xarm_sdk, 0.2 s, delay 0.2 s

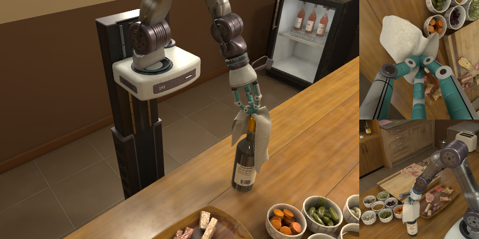R 439 72 320, 45 8 -89, 59 -77 23, 0, tips 0 -5 123, 3 2 125, -8 5 123. Camera 816 -501 779, -62 51 -60, 64 77 -1
arm.set_servo_cartesian([439.4, 72.4, 319.9, 165.5, -23.4, 43.4])
arm.set_gripper_position(0)
arm.move_thumb(0.0, -5.2, 123.2)
arm.move_index(3.2, 1.9, 124.9)
arm.move_middle(-8.0, 4.6, 123.1)

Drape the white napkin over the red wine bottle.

arm.set_servo_cartesian([445.7, 70.2, 322.7, 165.5, -23.4, 42.9])
arm.set_gripper_position(83)
arm.move_thumb(0.0, 8.1, 115.1)
arm.move_index(-15.9, -9.2, 109.9)
arm.move_middle(9.2, -5.5, 111.8)
